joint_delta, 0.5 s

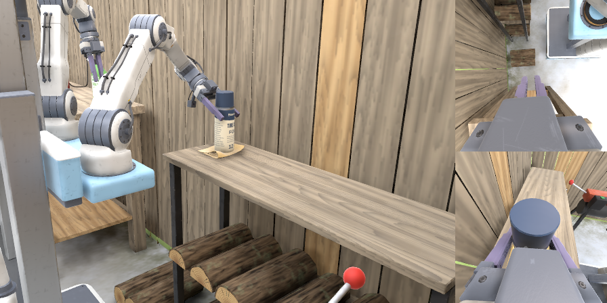R joints -33 40 83 -50 90 131, 729 -119 131, 10 -84 -54, -99 -12 0, 65. L joints 52 10 95 11 88 -140, 521 414 210, 2 -29 -96, -100 -7 0, 15. Torso joints 537. Camera -115 -1121 421, 61 73 -30, 77 -64 1

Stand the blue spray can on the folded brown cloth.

R500504501500497504515
